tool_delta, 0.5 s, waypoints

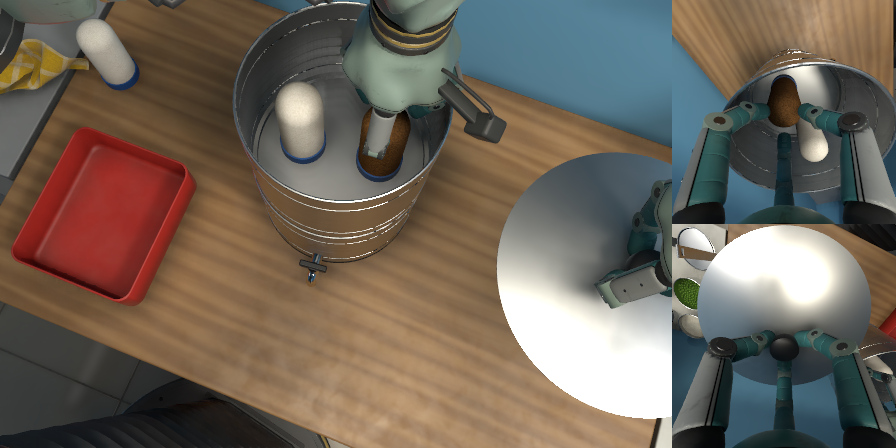R 237 433 77, 0 100 0, -84 0 54, 22, tips 0 -20 146, 17 12 146, -14 9 146. L 55 517 245, 0 100 0, -32 0 -95, 38, tips 0 27 146, 23 -14 146, -24 -13 146. Camera 797, 1 97 25, 100 -1 0

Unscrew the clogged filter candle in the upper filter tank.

R500501500500500500486t498519490i471485479m526490484 L500500506500500500492t500496500i496502500m504502500
